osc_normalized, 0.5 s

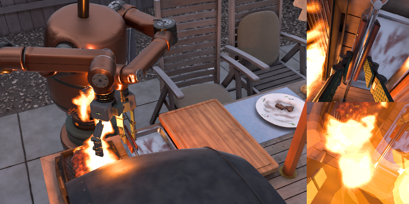R 454 -525 268, 0 0 -100, 0 100 0, 138. L 422 -340 106, 22 -22 -95, 69 72 0, 29. Camera 904 -1222 1064, -31 73 -62, 93 38 -2

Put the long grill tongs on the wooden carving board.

[0.000, 0.000, 0.000, 0.000, 0.000, 0.000, -1.00, 0.029, 0.017, 0.042, 0.000, 0.000, 0.000, 0.72]
